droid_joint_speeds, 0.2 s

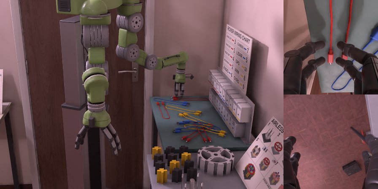R joints 63 5 73 41 105 165 38, 296 -617 265, 0 0 -100, 100 7 0, 126, tips 18 -74 147, 18 74 147, -18 74 147, -18 -74 147. L joints 62 -5 55 40 35 -111 85, 278 584 33, -3 -1 -100, 37 -93 0, 21, tips 18 19 146, 18 -18 147, -18 -18 147, -18 18 147. Torso joints 827. Base. Camera 847 -1629 918, -33 87 -37, 93 36 1

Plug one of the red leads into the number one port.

[0.00, 0.00, 0.00, 0.00, 0.00, 0.00, 0.00, 0.00, 0.000, 0.000, 0.000, 0.000, 0.000, 0.000, 0.000, 0.000, 0.000, 0.000, 0.000, 0.000, 0.01, 0.03, -0.07, -0.02, -0.04, 0.07, -0.04, 0.83, 0.000, 0.000, 0.000, 0.000, 0.000, 0.000, 0.000, 0.000, 0.000, 0.000, 0.000, 0.000, 0.000, 0.000, 0.000, 0.00]
